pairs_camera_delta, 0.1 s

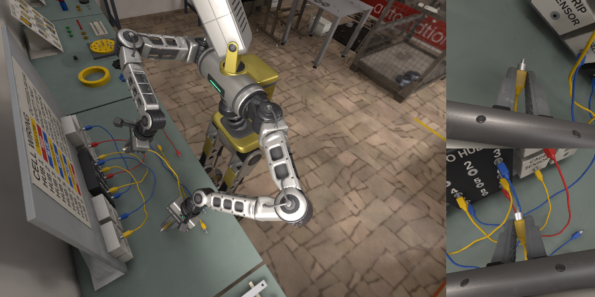R -358 -3 850, -65 42 63, -22 -90 37, 13. L -207 284 823, -70 59 40, -66 -75 -4, 13. Base. Camera 1743, 8 -59 -80

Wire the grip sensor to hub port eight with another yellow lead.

R: position x=-16 y=+21 z=-26 rotation rx=+2.3 ry=-5.3 rz=-7.7 grip=-13 | L: position x=-24 y=+10 z=-9 rotation rx=+0.3 ry=+2.8 rz=+9.2 grip=-13 | base forward=+0 left=+0 turn_left=+0.0
